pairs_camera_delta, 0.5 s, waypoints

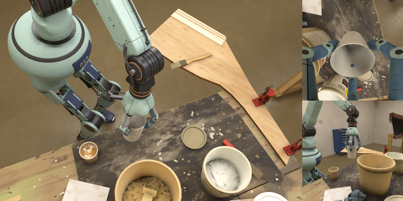R -54 71 946, -15 64 75, 52 -60 61, 62, tips 0 -39 146, 34 19 146, -33 19 146. Camera 1832, 3 -49 -87

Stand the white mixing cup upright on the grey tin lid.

position x=+195 y=+4 z=+56 rotation rx=+11.0 ry=+6.2 rz=-3.0 grip=-15 thumb thumb_x=+0 thumb_y=+6 thumb_z=-1 index index_x=-8 index_y=-6 index_z=-2 middle middle_x=+7 middle_y=-5 middle_z=-2
